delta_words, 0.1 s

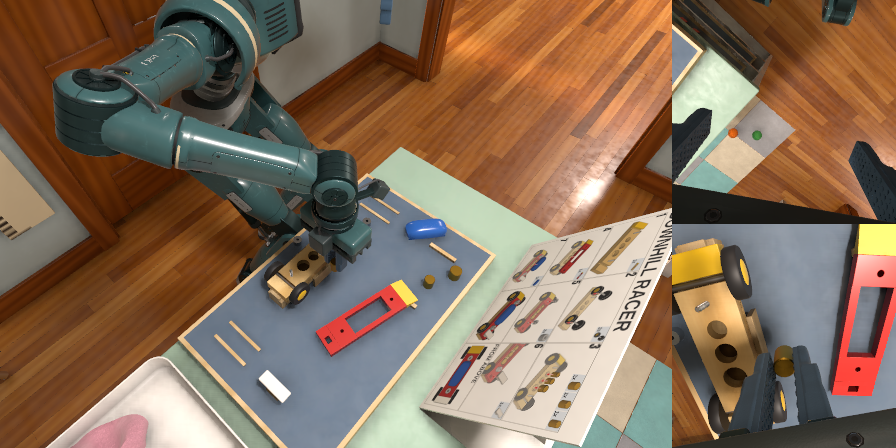R -2 644 392, 0 100 -1, 75 -1 -66, 16. L 104 426 851, 0 100 0, 20 0 98, 110. Base. Camera 758, 0 81 59, 100 0 0

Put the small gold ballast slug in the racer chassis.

R left 13 up 10 away 33 tipaway 0 close 5 L right 0 B500500500
